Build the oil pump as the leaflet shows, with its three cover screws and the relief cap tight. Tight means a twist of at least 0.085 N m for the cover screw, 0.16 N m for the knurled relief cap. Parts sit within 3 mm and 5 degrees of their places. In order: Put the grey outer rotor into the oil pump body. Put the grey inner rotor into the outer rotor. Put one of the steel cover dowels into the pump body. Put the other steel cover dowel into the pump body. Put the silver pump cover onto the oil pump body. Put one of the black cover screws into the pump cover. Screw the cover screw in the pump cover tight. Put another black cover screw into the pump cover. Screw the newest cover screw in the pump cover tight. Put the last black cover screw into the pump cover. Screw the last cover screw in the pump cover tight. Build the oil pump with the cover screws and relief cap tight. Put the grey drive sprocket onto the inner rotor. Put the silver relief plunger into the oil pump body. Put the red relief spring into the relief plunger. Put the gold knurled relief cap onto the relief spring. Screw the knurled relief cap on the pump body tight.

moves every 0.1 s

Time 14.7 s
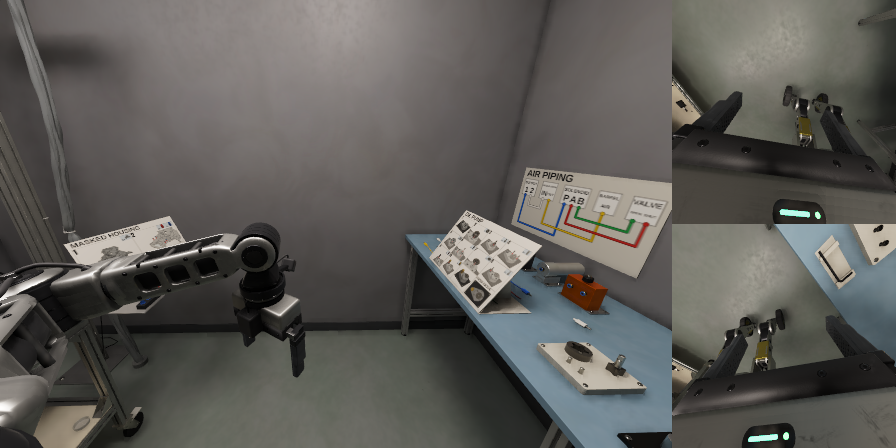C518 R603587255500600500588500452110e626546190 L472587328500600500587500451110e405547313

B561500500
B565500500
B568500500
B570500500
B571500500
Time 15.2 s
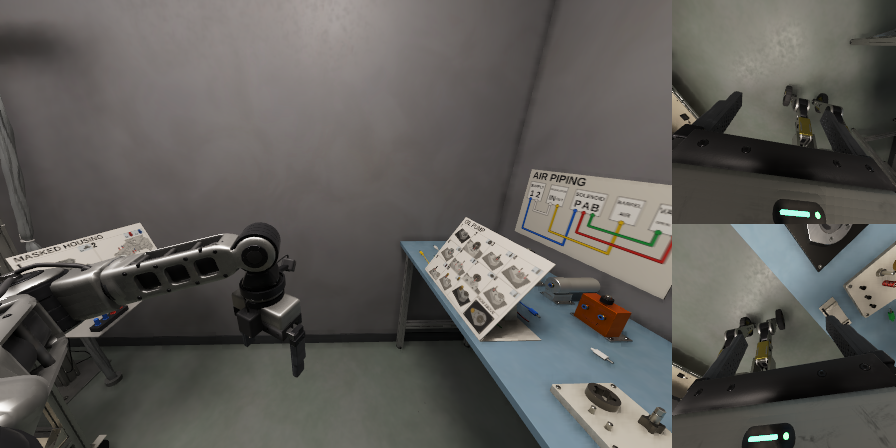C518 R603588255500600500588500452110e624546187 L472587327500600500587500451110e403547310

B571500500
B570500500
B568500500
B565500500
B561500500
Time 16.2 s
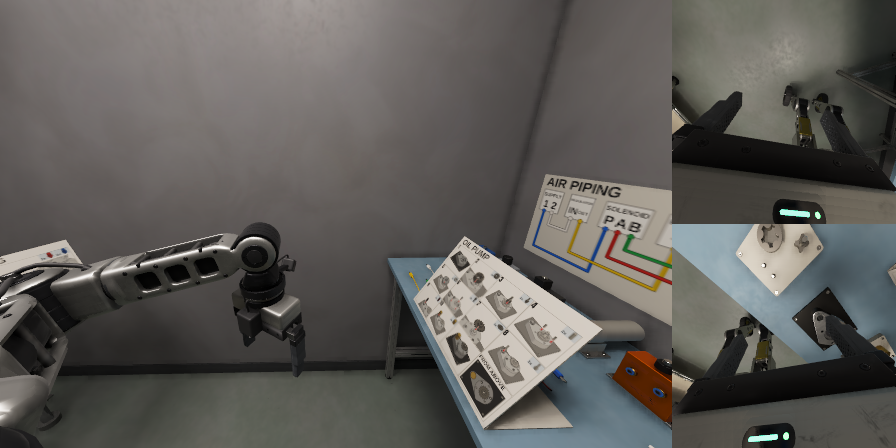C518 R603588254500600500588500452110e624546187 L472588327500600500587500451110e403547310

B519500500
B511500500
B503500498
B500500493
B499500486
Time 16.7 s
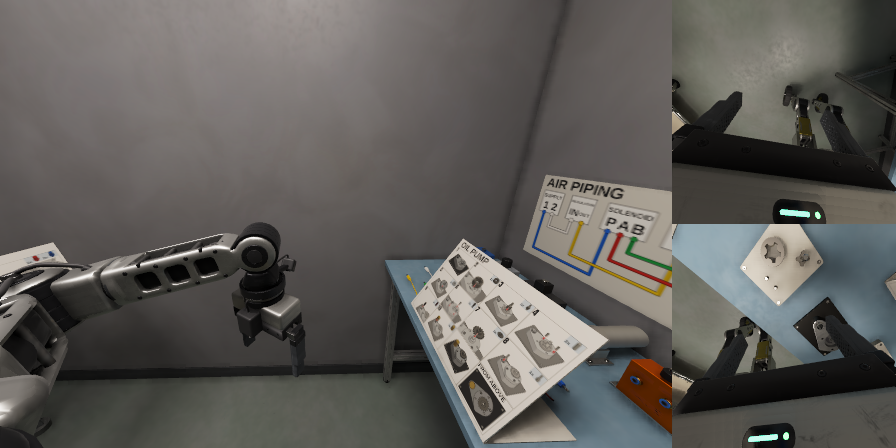C518 R603587255500600500588500452110e624546187 L472587327500600500587500451110e403547310

B500500477
L501500501 B501500469
R500500499 B501500461
B500500454
B500500448
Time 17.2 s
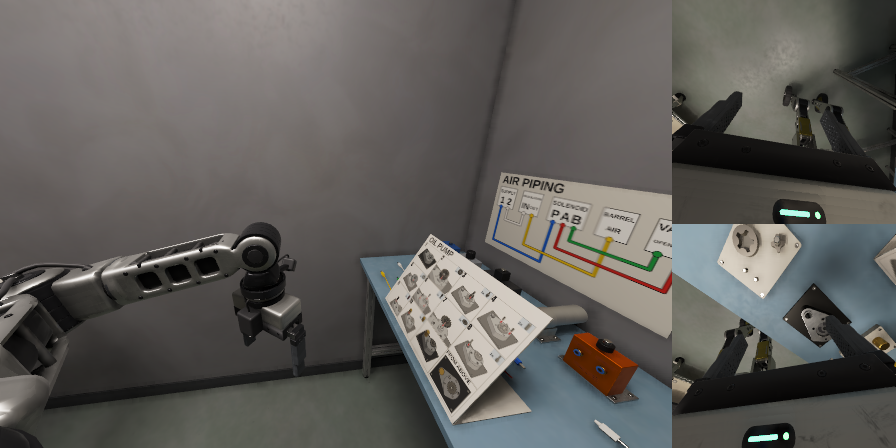C518 R603588254500600500588500452110e624546186 L472587328500600500587500451110e403547310

R500500499500501500500 B500500442
L501500500 B500500436
B500500430
B500500426
R501500500 B500500422
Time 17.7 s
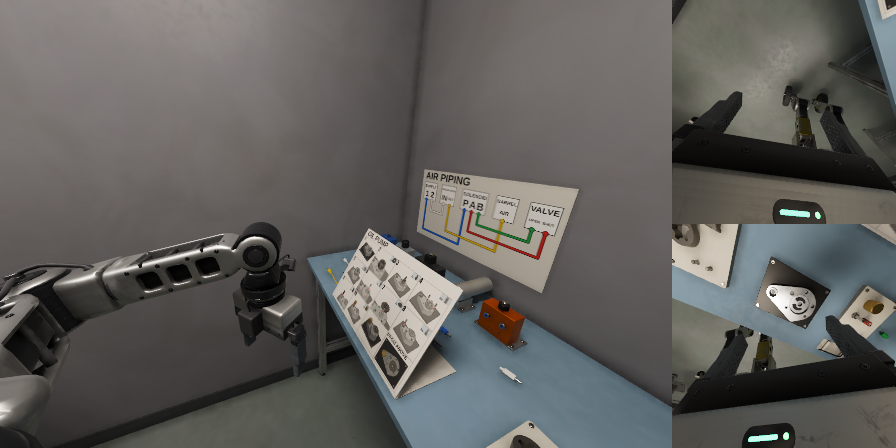C518 R603588254500600500587500451110e624546186 L472587328500600500587500451110e404547310

B500500419
B500500417
B500500416
B500500416
B500500416
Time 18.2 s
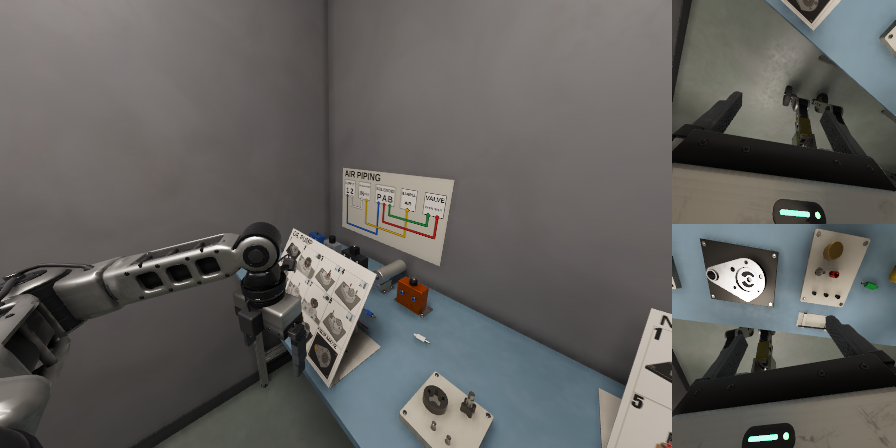C518 R603588254500600500587500451110e624546186 L472587328500600500587500451110e404547310

B500500417
B500500419
B500500422
B500500426
B500500430
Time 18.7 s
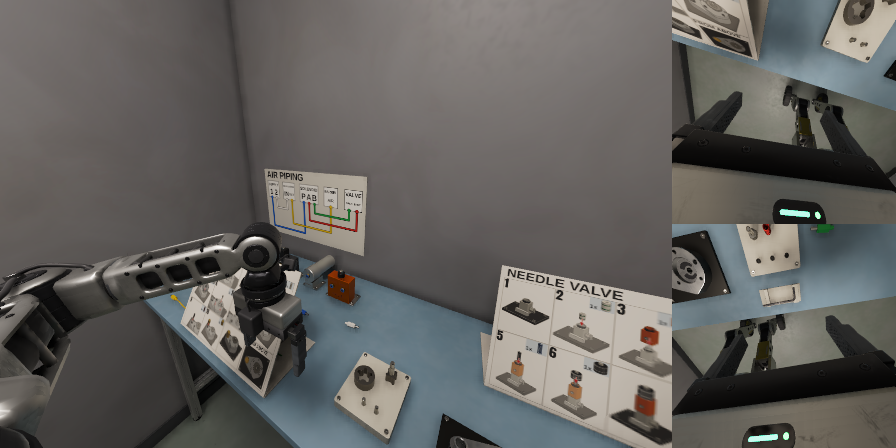C518 R603588254500600500587500451110e624546186 L472587328500600500587500451110e404547310

B500500435
B500500440
B500500446
B500500453
B500500461
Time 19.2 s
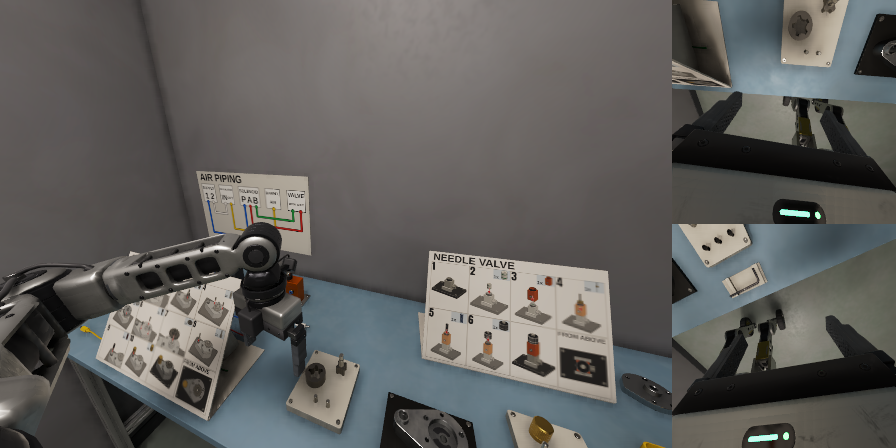C518 R603588254500600500587500451110e624546186 L472587328500600500587500451110e404547310

L499500500 B500500468
R499500501 B500500476
B500500484
L499500500 B500500492
hold
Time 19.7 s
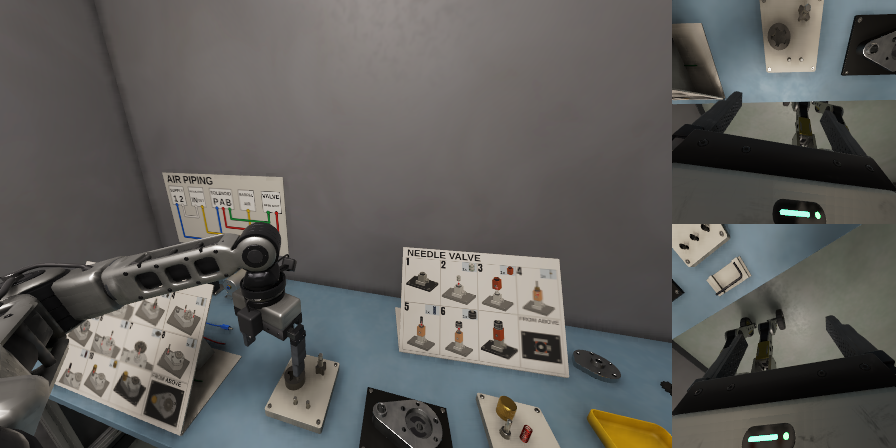C518 R603588254500600500587500451110e624546187 L472587328500600500587500451110e403547310

hold
hold
hold
L501508506500498500460
L502517513500495500460
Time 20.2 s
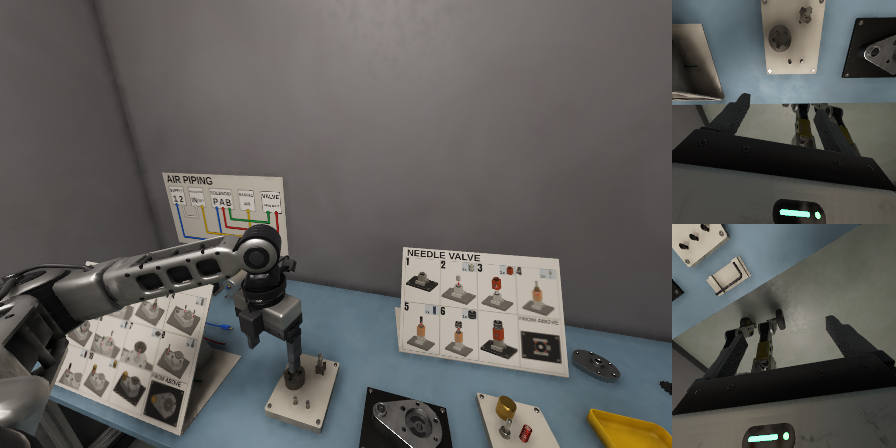C518 R603588255500600500587500451110e624546187 L472590329500600500588500453075e403547310

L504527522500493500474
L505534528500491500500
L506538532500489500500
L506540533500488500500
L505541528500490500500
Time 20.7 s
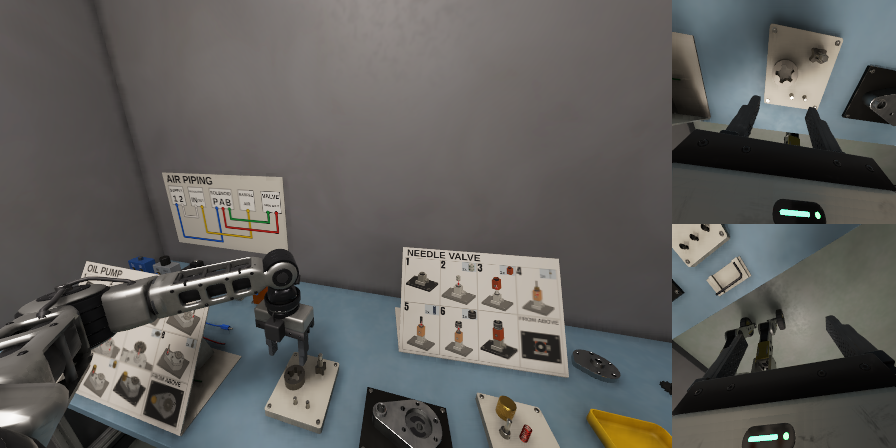C518 R603588254500600500587500451110e624546187 L475609345500600499595500470064e409555313

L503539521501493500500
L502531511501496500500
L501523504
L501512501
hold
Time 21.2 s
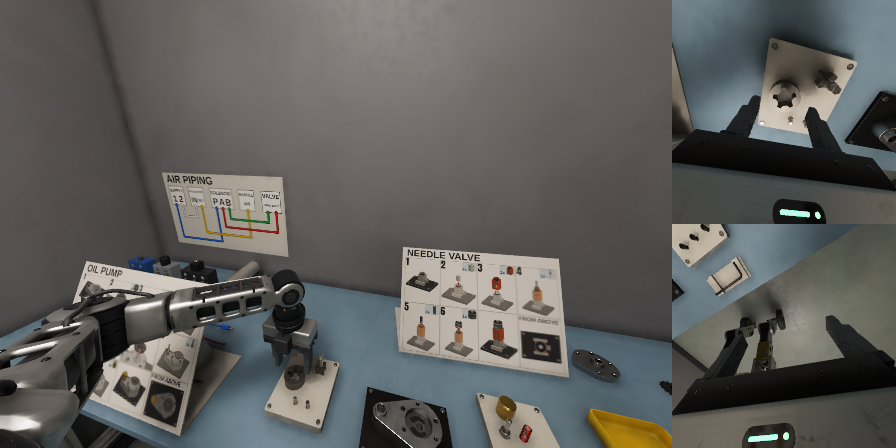C518 R603588254500600500587500451110e624546187 L475621349500600500597500475064e413560314

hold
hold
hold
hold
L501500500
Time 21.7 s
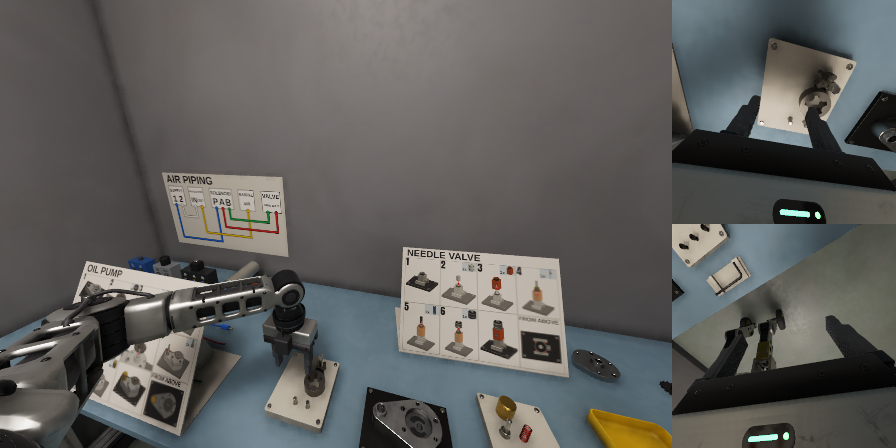C518 R603588254500600500587500451110e624546187 L475621349500600500597500475064e413560314

L507500498500502500500
L514500496500504500500
L521500494500505500500
L524500494500506500500
L522500495500505500500
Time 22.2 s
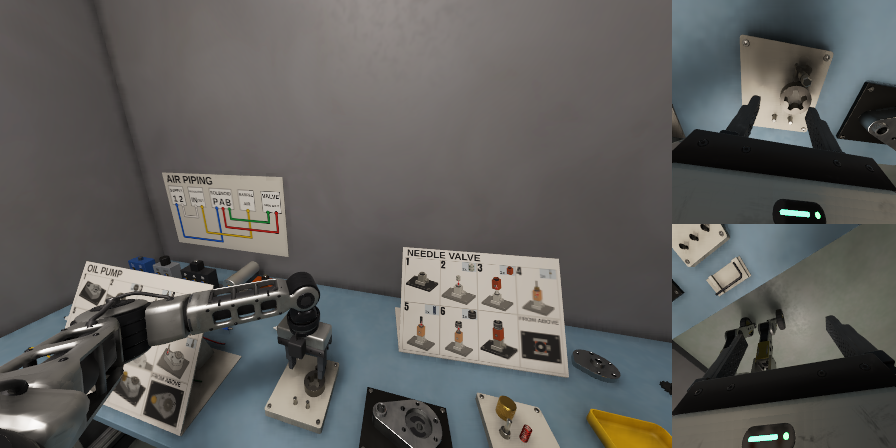C518 R603588254500600500587500451110e624546187 L484621347500600500595500468064e418563317

L516500496500504500500
L509500497
hold
hold
hold
L499509500
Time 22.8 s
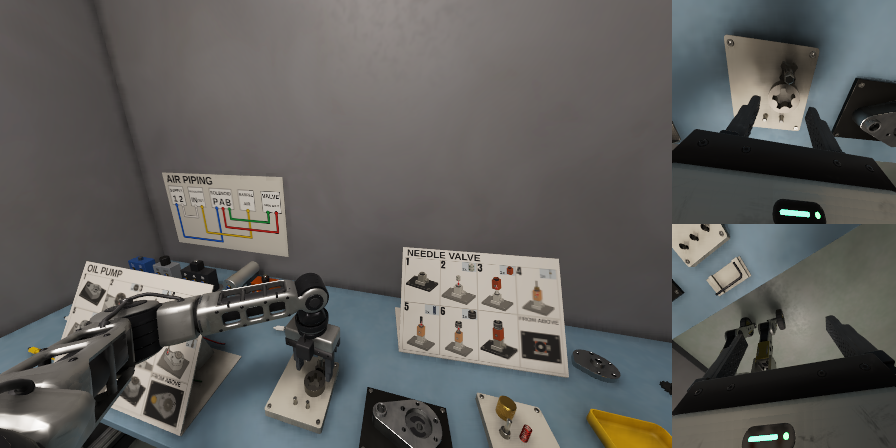C518 R603588254500600500587500451110e624546187 L488621346500600500594500465064e421565318

L499517500
L500519500
L500516500
L500511500
L500505500
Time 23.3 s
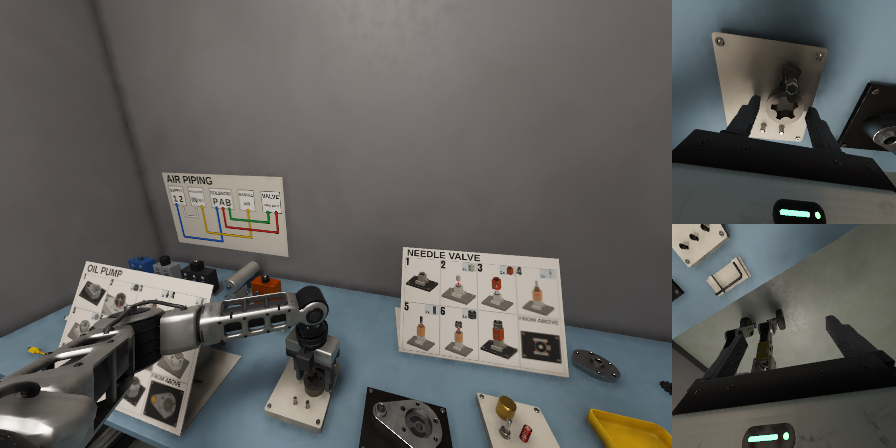C518 R603588254500600500587500451110e624546187 L488629346500600500594500465064e422567317

hold
hold
L500500500500500500460
L500500500500500500460e500496502
L500500500500500500460
L500499501
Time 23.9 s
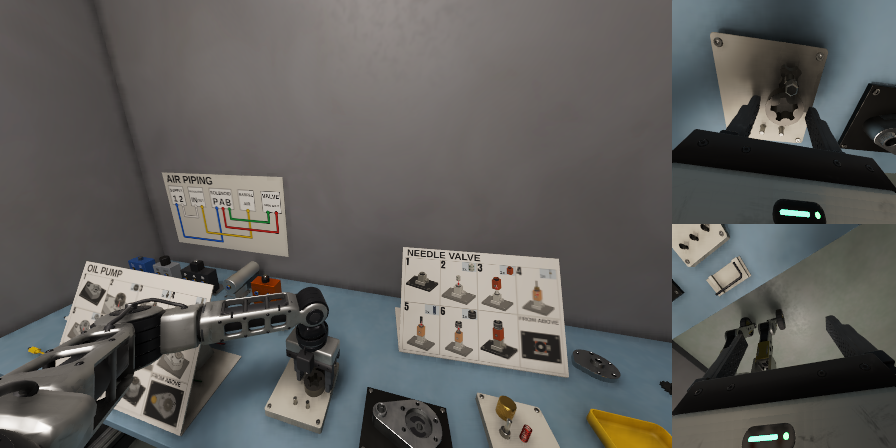C518 R603588254500600500587500451110e624546187 L488629346500600500594500465064e422567317

hold
L500500500500500500460
L500500500500500500490
L500500500500500500490
L500500500500500500490
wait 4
L500490500
L501479499
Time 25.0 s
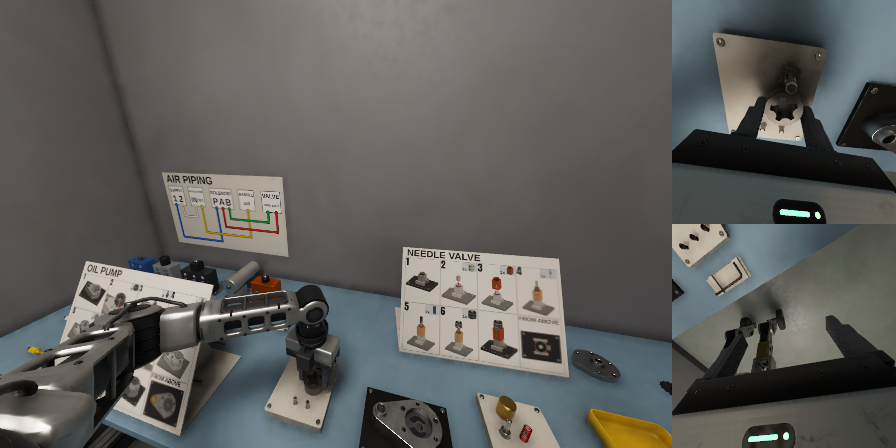C518 R603588254500600500587500451110e624546187 L488627346500600500594500465050e422566317

L505469498
L510466496500499500500
L520467493
L530472488500498500500
L540482484500498500500
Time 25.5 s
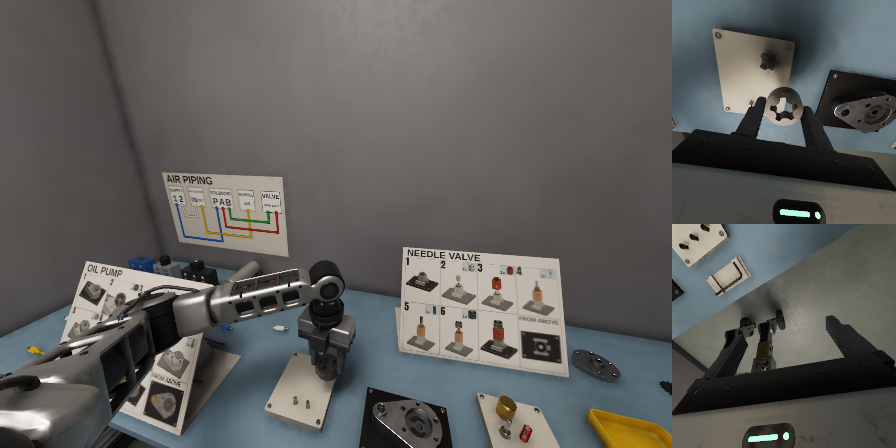C518 R603588254500600500587500451110e624546187 L498611342500600500594500467050e427564321

L546490481500498500500
L549496480500497500500
L550499480500497500500
L551500480500497500500
L551500479500497500500e549502500
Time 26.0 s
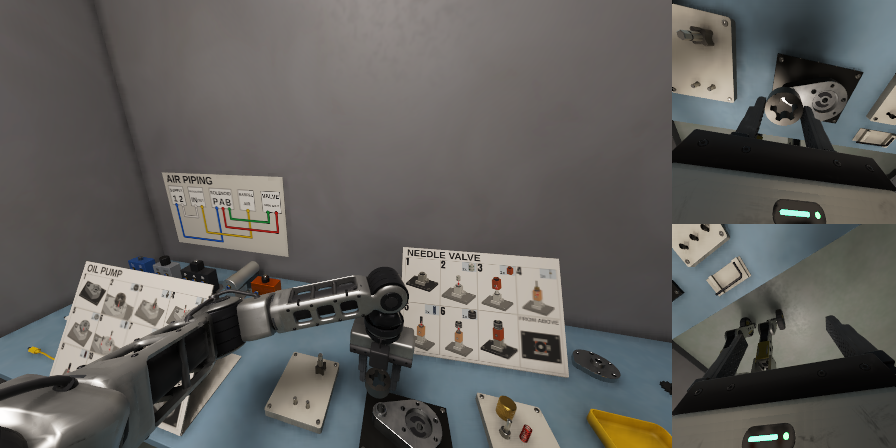C518 R603587254500600500587500451110e624546187 L522610332499600500596501471050e452568325

L550500479500498499500e548500497
L546502481500498499500e544500494
L532513486
L516524493
L504527498
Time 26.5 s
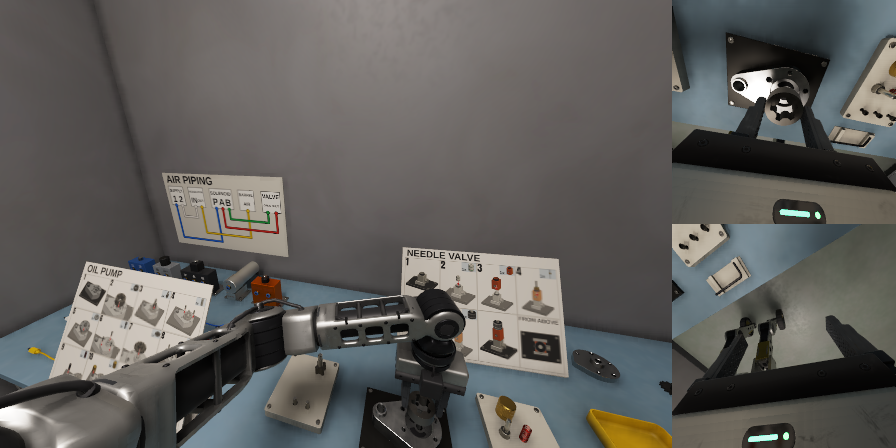C518 R603588254500600500587500451110e624546187 L542617324500600500597500474050e470570322

L500522500
L499512500
hold
hold
L500500500500499500500
hold
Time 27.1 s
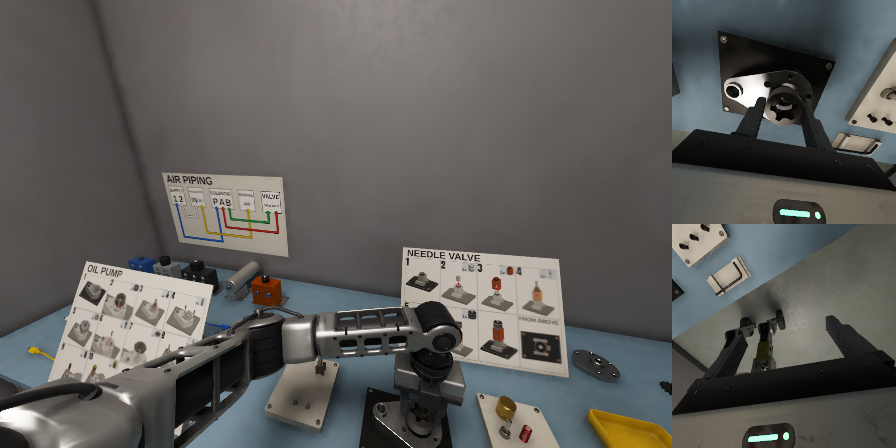C518 R603588254500600500587500451110e624546187 L542621324500600500597500474050e470573321

hold
L501502500
L502504501
hold
hold
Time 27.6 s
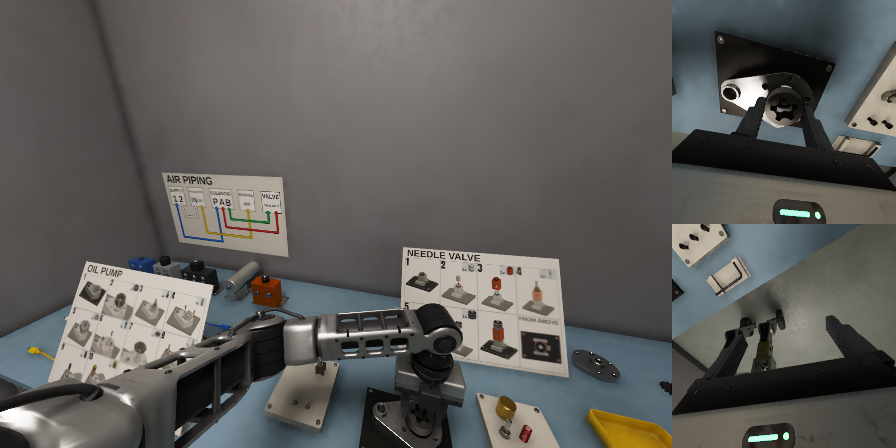C518 R603588254500600500587500451110e624546187 L542623325500600500597500475050e470573320

hold
L500500499
L500501499
hold
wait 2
L500501500
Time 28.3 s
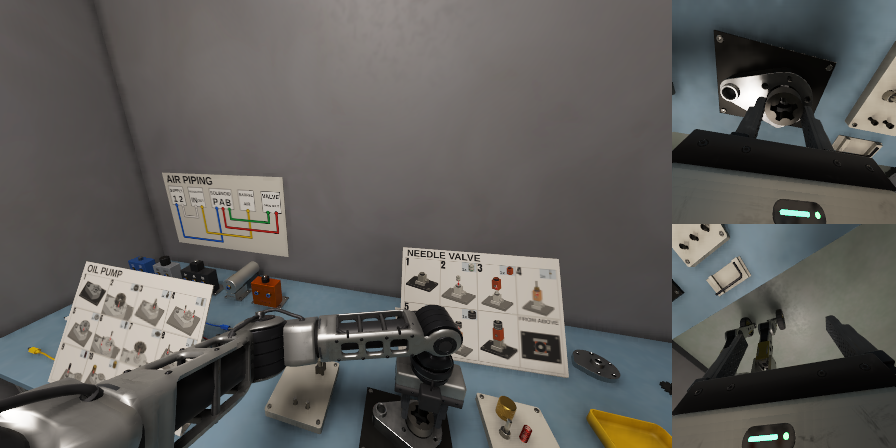C518 R603588254500600500587500451110e624546187 L542623324500600500597500475050e470573320

L499502500500501500500
L499503500
L500503500
L500505500
L500507500
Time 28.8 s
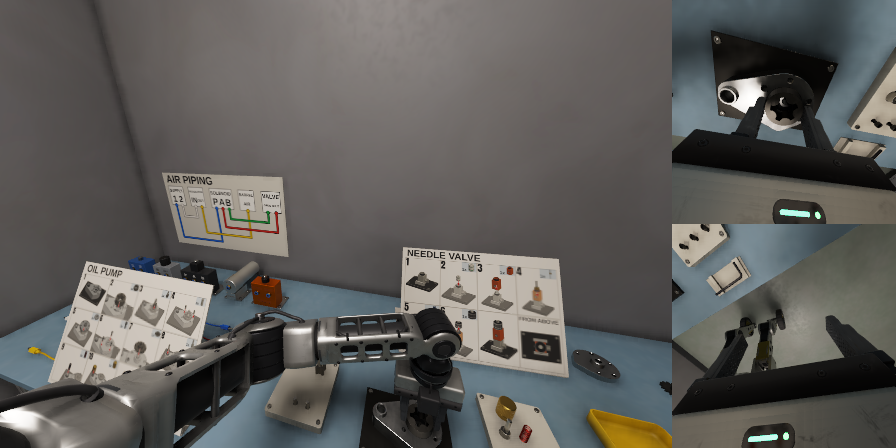C518 R603588254500600500587500451110e624546187 L542625324500600500597500474050e470574320

L500507500
L500504500
L500502500
hold
hold
L500501500500500500514
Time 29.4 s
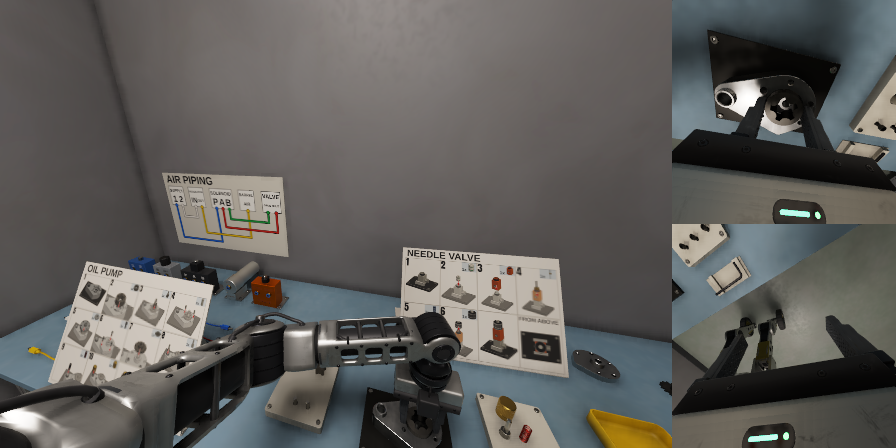C518 R603588254500600500587500451110e624546187 L542627324500600500597500474050e470575320

L500501500500500500510
hold
hold
L500496500
L499487500
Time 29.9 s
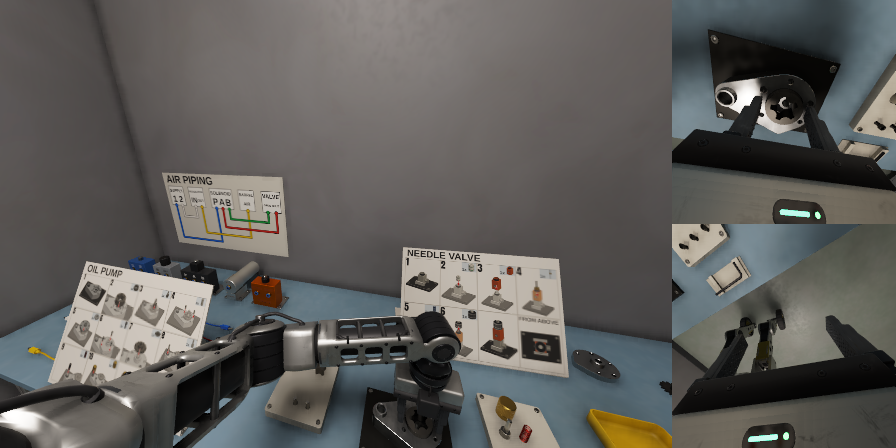C518 R603588254500600500587500451110e624546187 L542627324500600500597500474060e470575320

L495476503
L488468508
L477469515500500500466
L465480521e467488511
L458490526
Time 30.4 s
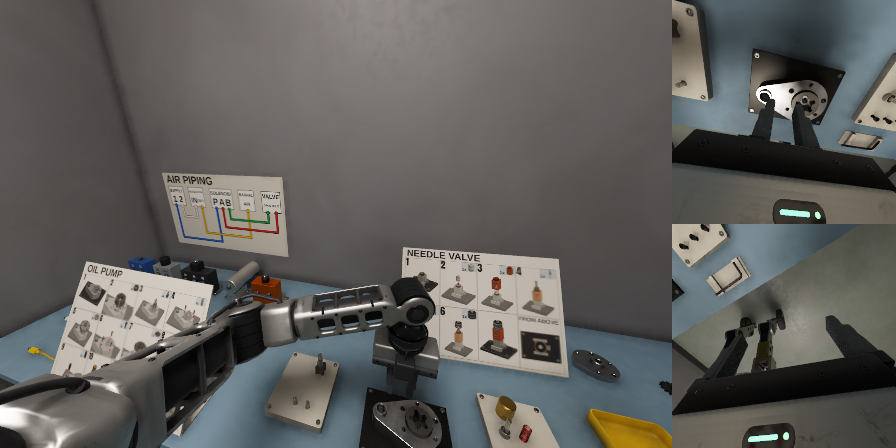C518 R603588254500600500587500451110e624546187 L530613331500600500597500474026e461569324

L456495527
L455497526
L455497526
L456497527
L457497527
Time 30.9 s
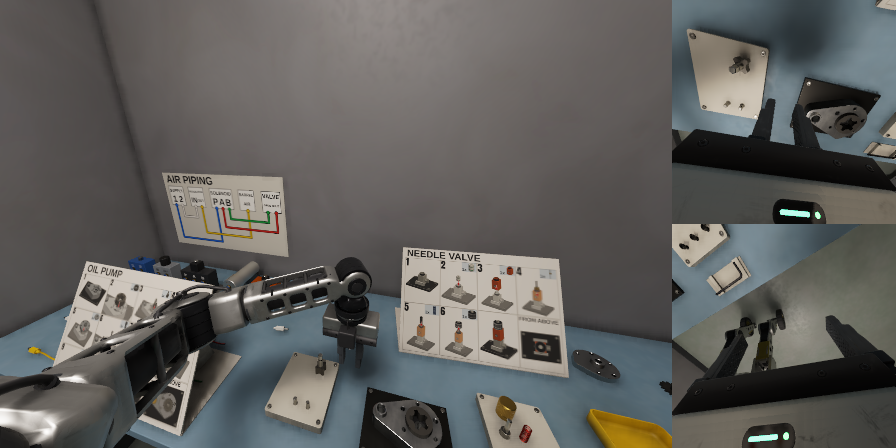C518 R603588254500600500587500451110e624546187 L506611346500600500596500474026e440565324

L459497526500499500500
L461498524
L469503519
L483511511
L494512504
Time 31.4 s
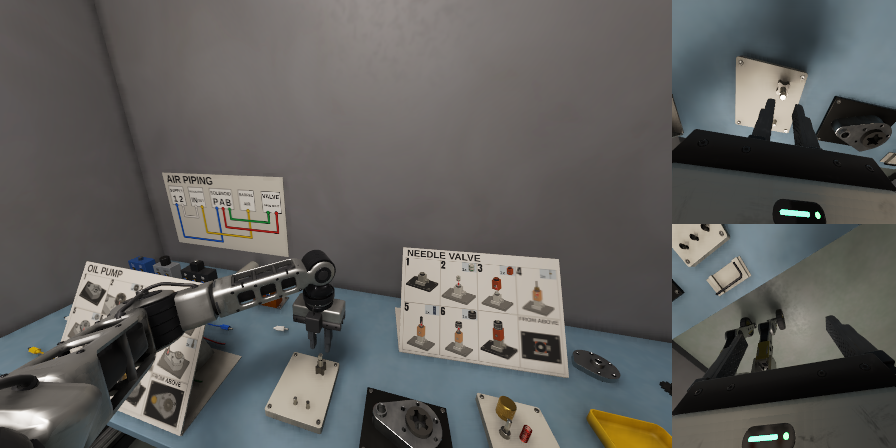C518 R603588254500600500587500451110e624546187 L491613355501600500597499474026e427563321

L498507501
hold
L500500500
hold
L501504501
L501511502
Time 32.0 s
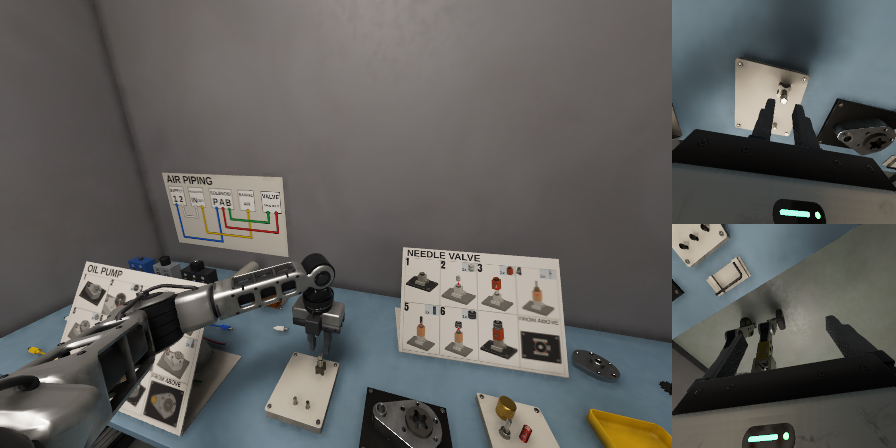C518 R603588254500600500587500451110e624546187 L491615355500600500597500475026e427563321

L500516502e502502500
L500516501
L500512500
L500507499
L500503500
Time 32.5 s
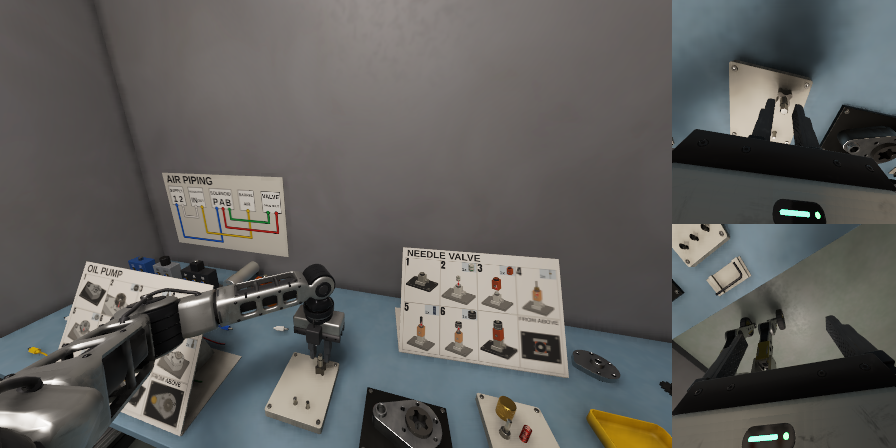C518 R603588254500600500587500451110e624546187 L491621355500600500597500475026e428565321

hold
hold
L500500500500500500475
hold
hold
